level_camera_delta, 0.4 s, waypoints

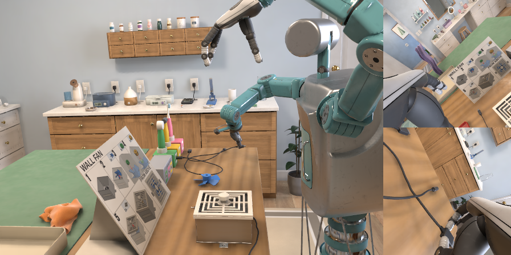R 201 532 1663, 34 94 0, 1 0 100, 6, tips 18 32 107, 19 60 108, 7 45 63. L 93 64 884, 0 100 0, 99 0 -14, 96, tips 15 12 123, 21 -106 124, 4 -106 125. Base. Camera 580, -1 25 97, 100 5 0

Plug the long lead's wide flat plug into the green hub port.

R483501441500455499494t500507497i502490495m500500500 L500500500 B500500500
